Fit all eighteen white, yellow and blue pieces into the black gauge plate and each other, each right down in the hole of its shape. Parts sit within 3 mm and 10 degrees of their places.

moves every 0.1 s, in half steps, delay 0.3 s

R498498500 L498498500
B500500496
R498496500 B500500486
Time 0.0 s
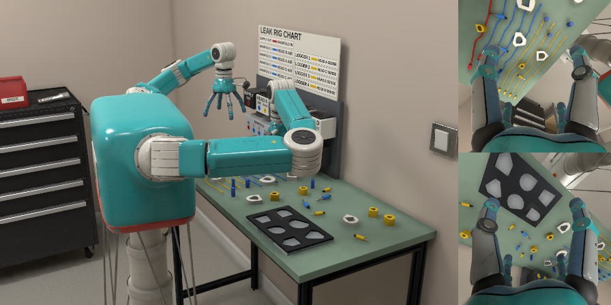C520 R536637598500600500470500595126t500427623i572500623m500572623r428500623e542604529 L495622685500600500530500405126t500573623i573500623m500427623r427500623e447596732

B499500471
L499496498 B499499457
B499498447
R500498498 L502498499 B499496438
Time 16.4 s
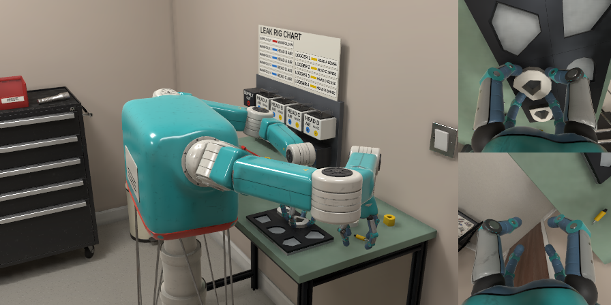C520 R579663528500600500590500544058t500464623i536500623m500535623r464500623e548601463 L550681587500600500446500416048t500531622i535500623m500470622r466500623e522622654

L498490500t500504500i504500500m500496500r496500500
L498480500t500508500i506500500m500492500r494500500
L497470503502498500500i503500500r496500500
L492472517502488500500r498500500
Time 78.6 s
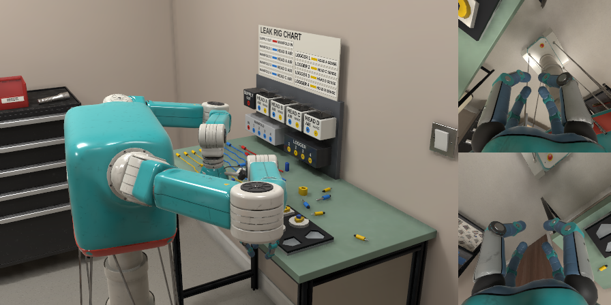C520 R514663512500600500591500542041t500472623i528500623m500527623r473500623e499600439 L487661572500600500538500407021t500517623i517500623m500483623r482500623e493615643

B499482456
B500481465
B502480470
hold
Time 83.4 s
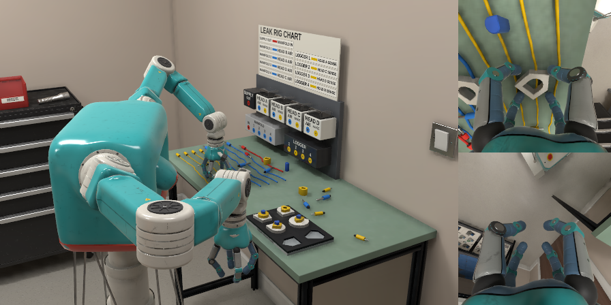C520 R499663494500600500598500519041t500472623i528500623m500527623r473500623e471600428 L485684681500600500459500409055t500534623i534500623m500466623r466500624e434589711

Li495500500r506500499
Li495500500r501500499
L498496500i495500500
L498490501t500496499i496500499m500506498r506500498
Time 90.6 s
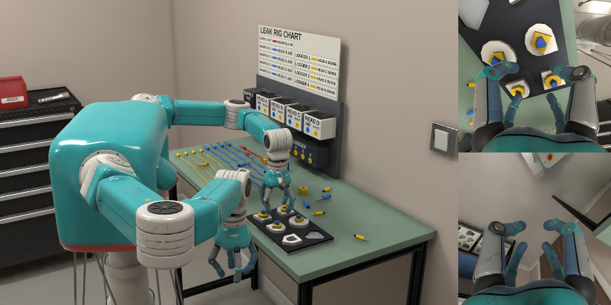C520 R499663494500600500598500519041t500472623i528500623m500527623r473500623e471600428 L532672600500600500441500420068t500541623i541500623m500459623r460500623e500616669

L472496615500472500500
L469500616500472500500
L471498618500472500500
L471496618500472500500
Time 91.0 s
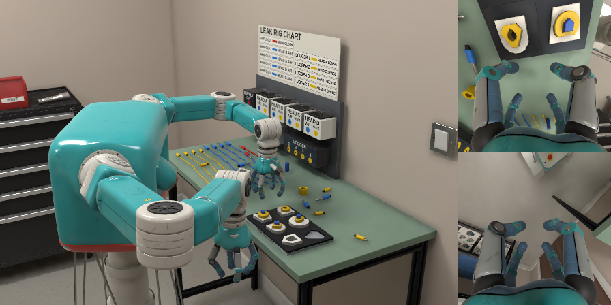C520 R499663494500600500598500519041t500472623i528500623m500527623r473500623e471600428 L527671626500600500459500409068t500541623i541500623m500459623r460500623e486614689

L474496615500474500500
L476498616500474500500
L476496616500472500500
L471494617502472500500
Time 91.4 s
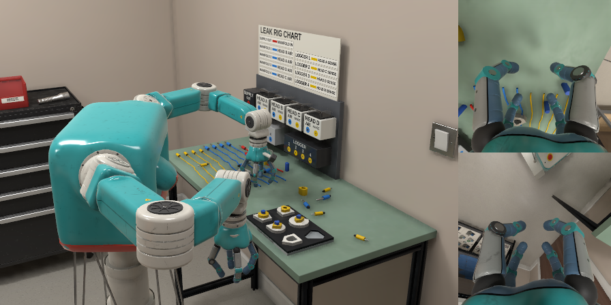C520 R499663494500600500598500519041t500472623i528500623m500527623r473500623e471600428 L521672651500600500479500402068t500541623i541500623m500459623r460500623e468608703

L470496612500472500500
L470500606500472500500
L474508590500476500500
L481516569500480500500
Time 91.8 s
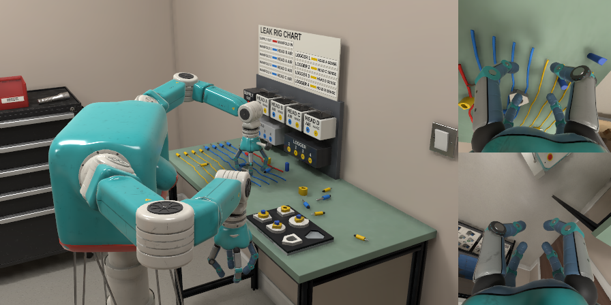C520 R499663494500600500598500519041t500472623i528500623m500527623r473500623e471600428 L516671677500600500500500400068t500541623i541500623m500459623r460500623e452600710

L488526540500488500500
L496532517502494500500
L499526506
L500514502
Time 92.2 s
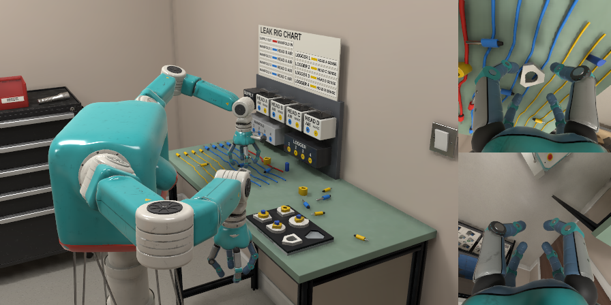C520 R499663494500600500598500519041t500472623i528500623m500527623r473500623e471600428 L511674694500600500517500401068t500541623i541500623m500459623r460500623e445597711

hold
hold
hold
L498508500t500495500i495500500m500505500r505500500
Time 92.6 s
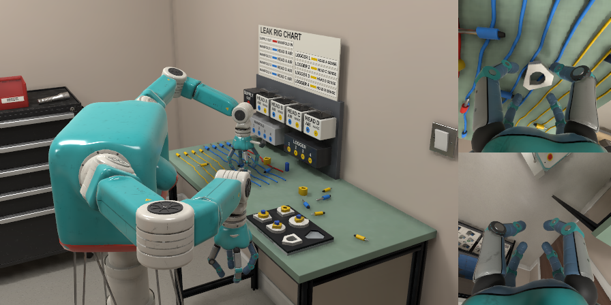C520 R499663494500600500598500519041t500472623i528500623m500527623r473500623e471600428 L511680696500600501518501402068t500541623i541500623m500459623r460500623e446599711

L496518499
L496518499498500500500r505500500
L498510500t500495500i496500500m500504500r505500500
L500504500t500495500i496500500m500504500r505500500
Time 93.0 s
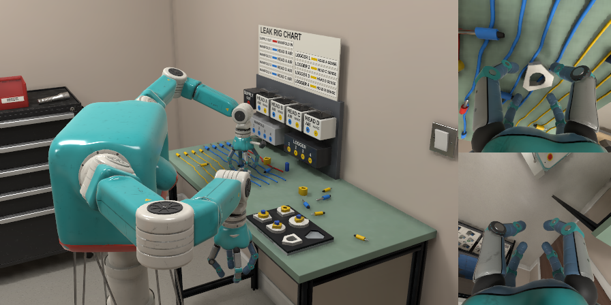C520 R499663494500600500598500519041t500472623i528500623m500527623r473500623e471600428 L511681696500600501518501402064t500539623i539500623m500461623r462500623e446600711

Li496500500m500504500r505500500
Lt500496500i496500500m500504500r505500500
Lt500501500i496500500m500499500r505500500
Lt500501500i496500500m500499500r505500500
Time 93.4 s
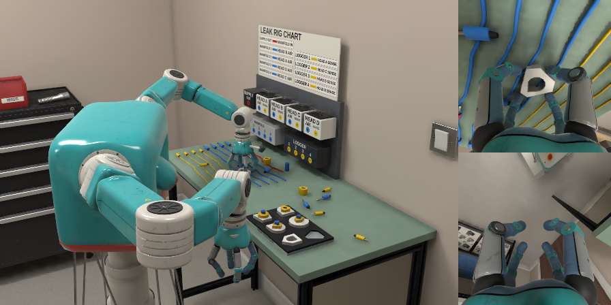C520 R499663494500600500598500519041t500472623i528500623m500527623r473500623e471600428 L511684696500600500518500402054t500533623i534500623m500466623r467500623e446601711

L498494501i496500501r501500500
L498488500i499500500
L499476498t500494499i492500498m500509498r510500497
L500458498t500487497i483500494m500518495r519500493
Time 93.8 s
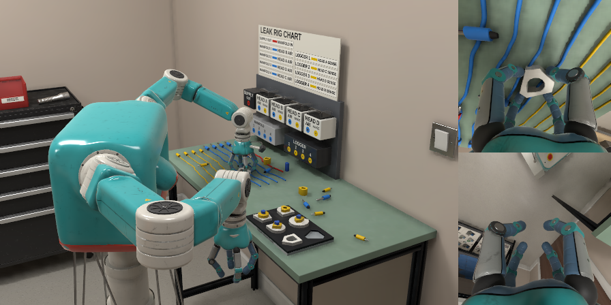C520 R499663494500600500598500519041t500472623i528500623m500527623r473500623e471600428 L511684696500600500518500402054t500533623i531500623m500466623r471500624e446601711

L501446496500498500500t500483494i477500490m500524491r525500489
L507446481500488500500m500522492
L514454460500478500500r522500490
L527472431500468500500t500484494i480500491m500520493e541508492
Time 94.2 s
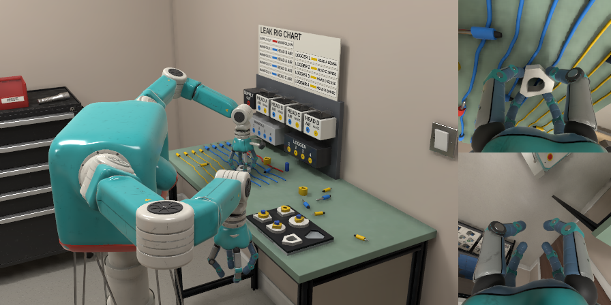C520 R499663494500600500598500519041t500472623i528500623m500527623r473500623e471600428 L511678695500600500518500402050t500532623i528500623m500469622r473500623e445598711

L537488408500460502500
L542496395500456500500
L544498389500454500500
L542496387500454500500
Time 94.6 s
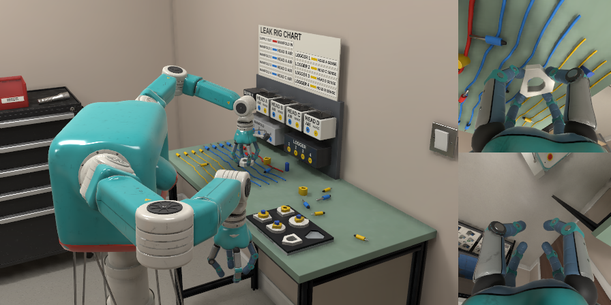C520 R499663494500600500598500519041t500472623i528500623m500527623r473500623e471600428 L515671684500600500537500407049t500532623i528500622m500469622r474500623e452599710

L541496384500454500500
L540496386500452500500
L542494389500452500500
L542492389500454500500
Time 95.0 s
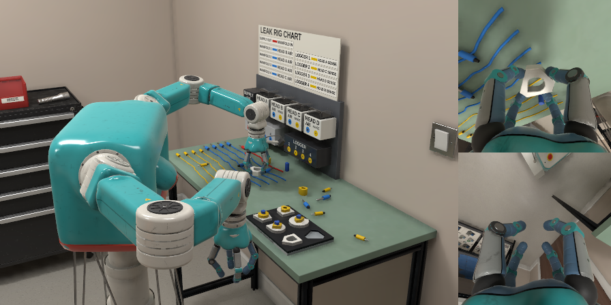C520 R499663494500600500598500519041t500472623i528500623m500527623r473500623e471600428 L525671660500600500565500424049t500532623i528500622m500469622r474500623e470608702

L542492387500454498500
L544494387500454498500i480501492r522501490
L544496389500454500500
L544496389500454500500i480501492r522501490
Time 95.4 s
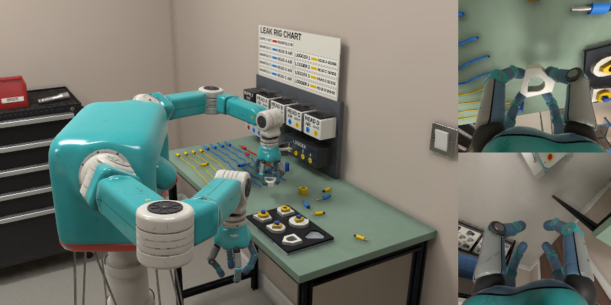C520 R499663494500600500598500519041t500472623i528500623m500527623r473500623e471600428 L534670635500600500587500452049t500532623i527500622m500469622r474500623e488614687

L544496387499454498500t500483494i480501492r522501490
L545496385499454498500i480502492r521502491
L544496387500454498500i480502492r521502491
L542496387500454500500i480502492r521502491
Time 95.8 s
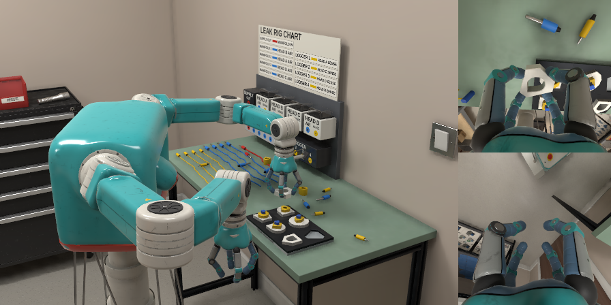C520 R499663494500600500598500519041t500472623i528500623m500527623r473500623e471600428 L543670611499600500599501484049t500532623i527500622m500470622r474500623e501617666

L541496391500454500500i480502492r521502491
L536498402500456498500i480502492r521502491
L531500415499460498500i481502492r521502491
L522512444499472498500i481502492r521502491
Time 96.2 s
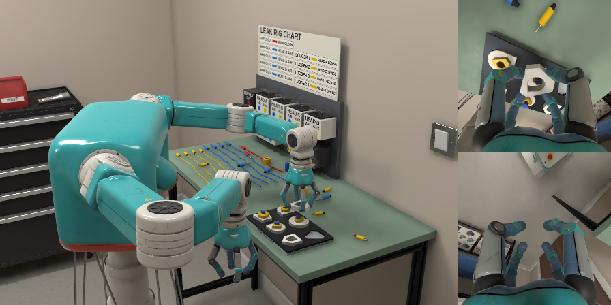C520 R499663494500600500598500519041t500472623i528500623m500527623r473500623e471600428 L553670586499600500598501519049t500532623i527500622m500470622r474500623e508617638

L511524472500484498500i481502492m501519493r521502491
L504528491i481502492m501519493r521502491
L500526498i481503492m501519493r521503490
L500514502i481503492m501519493r521503490
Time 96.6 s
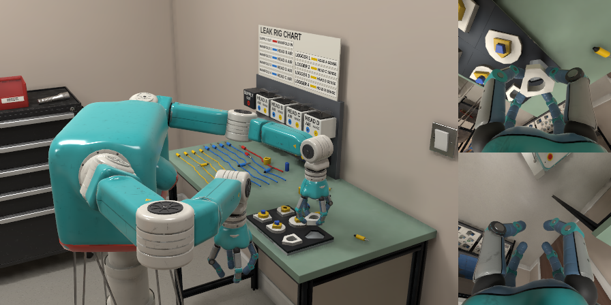C520 R499663494500600500598500519041t500472623i528500623m500527623r473500623e471600428 L559673570500600500590500543049t500532623i527500622m500470622r474500623e507616620

L498504501i481503492m501519493r521503490
Li481503492m501519493r521503491
Li481503492m501519493r521503491
Li481503492m501519493r521503491
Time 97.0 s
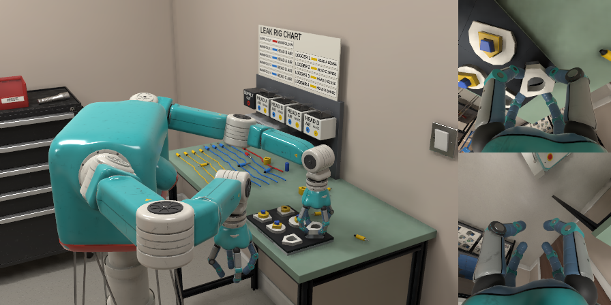C520 R499663494500600500598500519041t500472623i528500623m500527623r473500623e471600428 L559678569500600500590500544049t500532623i527500622m500470622r474500623e506618619

Li481503492m501519493r521503491
Li481503492m501519493r521503491
L498502501i481504492m501519493r521504491
L496508501i481504492m501519493r521504491
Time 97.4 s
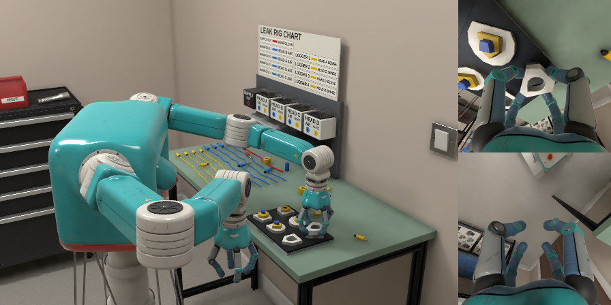C520 R499663494500600500598500519041t500472623i528500623m500527623r473500623e471600428 L559678570500600500590500544049t500532623i527500622m500470622r474500623e506618619

L494508501502498500500i481504492m501519493r521504491
L496506501i481504492m501519493r521504491
L498506500500500500500i481504492m501519493r521504491
L500508500t500483493i481504492m501519493r521504491
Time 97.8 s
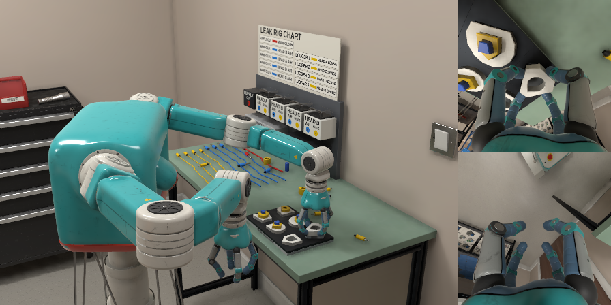C520 R499663494500600500598500519041t500472623i528500623m500527623r473500623e471600428 L559680570500600500590500545049t500532623i527500622m500470622r474500623e506619619

Li481504492m501519493r521504491
L500504502i481504492m501519493r521504491
Li481504492m501519493r521504491
Li481504492m501519493r520504491
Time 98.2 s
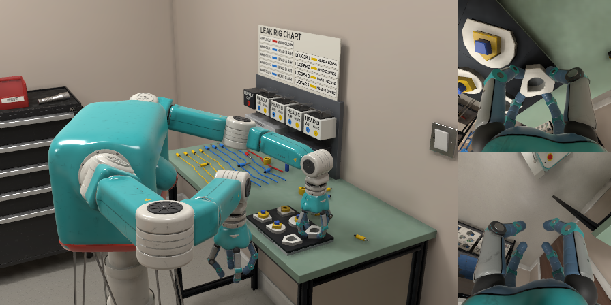C520 R499663494500600500598500519041t500472623i528500623m500527623r473500623e471600428 L559681569500600500589500545049t500532623i527500622m500470622r474500622e506620618

Lt500487496i485503495m501514496r516503494
L500498502t500495499i495501499m500505499r506501499
L500496502t500501500i501500500m500499500r499500500
L500496502t500502500i502500500m500498500r498500500
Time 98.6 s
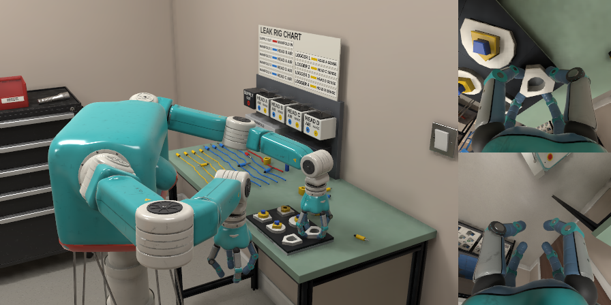C520 R499663494500600500598500519041t500472623i528500623m500527623r473500623e471600428 L559681569500600500589500545049t500532622i527500622m500470622r474500622e506620619

Lt500503500i503500500m500497500r497500500
L498494501t500504500i504500500m500496500r496500500
L498490501t500505500i508500500m500495500r490500500
L498476500t500502500r489500500
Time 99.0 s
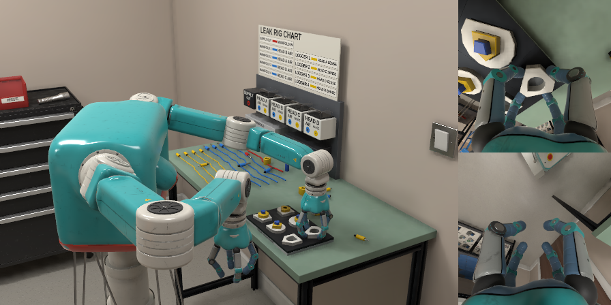C520 R499663494500600500598500519041t500472623i528500623m500527623r473500623e471600428 L559681570500600500589500545053t500534623i530500623m500467622r472500623e506620619

L498460501500502500500r493500500
L499454512500510500500
L501460529500522500500
L502474558500542500500
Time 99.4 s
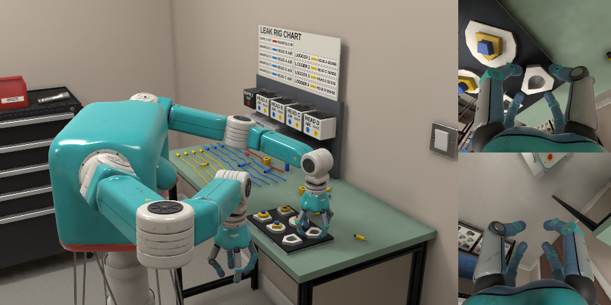C520 R499663494500600500598500519041t500472623i528500623m500527623r473500623e471600428 L558678570500600501589500545062t500538623i537500623m500463622r463500623e506618620

L503488587500562500500
L504496610500572500500
L503498620500574502500
L502496624500576502500
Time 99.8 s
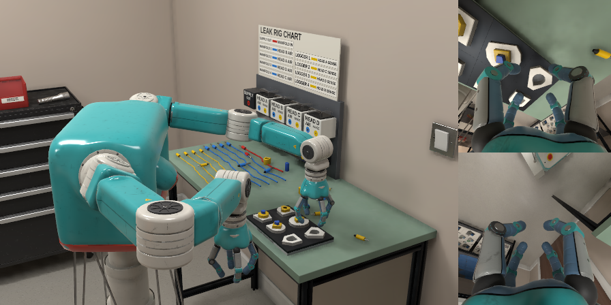C520 R499663494500600500598500519041t500472623i528500623m500527623r473500623e471600428 L559672579500600501597499522062t500538623i538500623m500462622r462500623e508616633

L500494626500578500500
L501494628500576500500
L503494629500576502500
L504496627500578502500
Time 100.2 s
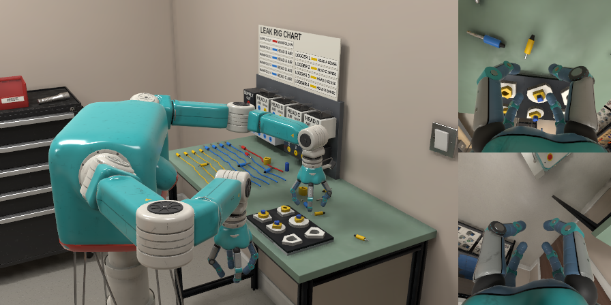C520 R499663494500600500598500519041t500472623i528500623m500527623r473500623e471600428 L561672605500600500594500467062t500538623i538500623m500462622r462500623e505615656

L505498623500576500500
L504502602500568500500
L502506575500556500500
L502516544500536500500
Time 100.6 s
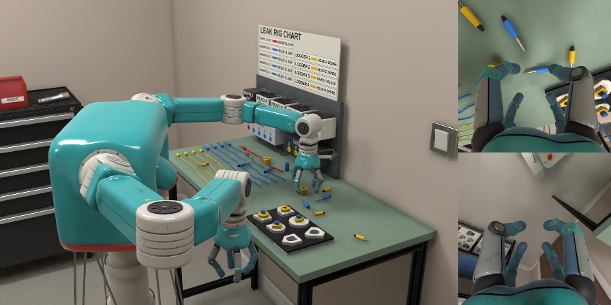C520 R499663494500600500598500519041t500472623i528500623m500527623r473500623e471600428 L562672633500600500561500421062t500538623i538500623m500462622r462500623e499614672

L500522518500516500500
L499520504
L498512500
hold
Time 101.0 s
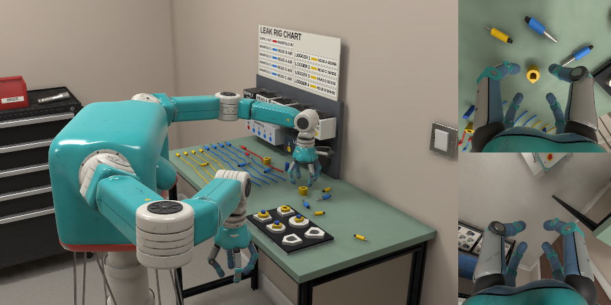C520 R499663494500600500598500519041t500472623i528500623m500527623r473500623e471600428 L563675647500600500531500405062t500538623i538500623m500462622r462500623e496615676

L498498500
L498496500500502498500
hold
L498496500500500500500
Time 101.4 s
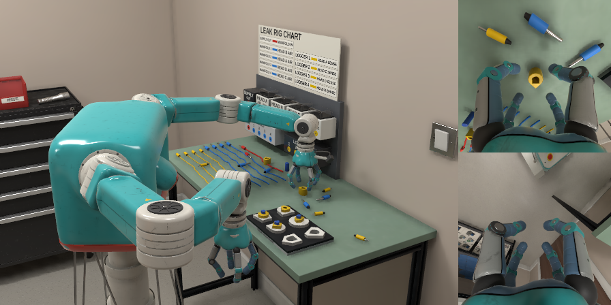C520 R499663494500600500598500519041t500472623i528500623m500527623r473500623e471600428 L563678647500600500530500405062t500538623i538500623m500462622r462500623e496616675

hold
Lt500496500i496500500m500503500r504500500
L498502500t500489500i489500500m500511500r512500500
L499508498500502500500i489500500
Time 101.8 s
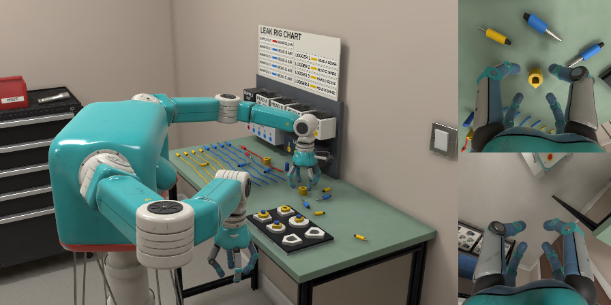C520 R499663494500600500598500519041t500472623i528500623m500527623r473500623e471600428 L563678647500600500529500404062t500538623i538500623m500462622r462500623e496616676

L499512498t500498500i496500500m500503500r503500500
L500512498t500493498i489500497m500511497r511500497
L498508500t500499500i499500500m500501500r501500500
L498504500t500492498i491500497m500509498r510500497
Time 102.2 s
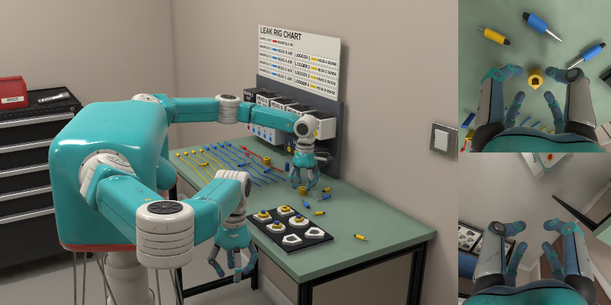C520 R499663494500600500598500519041t500472623i528500623m500527623r473500623e471600428 L563679647500600500529500404044t500528623i529500623m500471623r471500623e497617675

Lt500500501i501500502m500499502r499500502
Lt500497499i495500499m500505499r505500499
Lt500503502i503500502m500497502r497500502
Lt500502501
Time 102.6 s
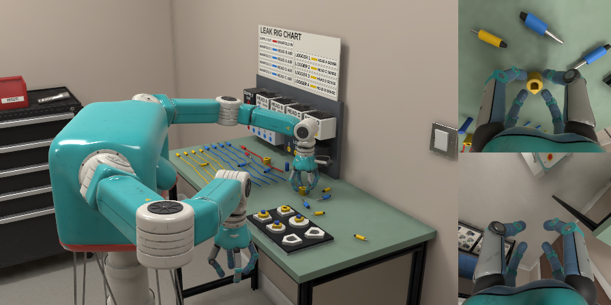C520 R499663494500600500598500519041t500472623i528500623m500527623r473500623e471600428 L563682647500600500529500404035t500524622i524500621m500476621r476500621e497618675

Lt500498501i499500501m500501501r502500501
L498498501t500489500i489500500m500511500r511500500
L495498503t500488500m500512500r512500500
Li491500500r508500500
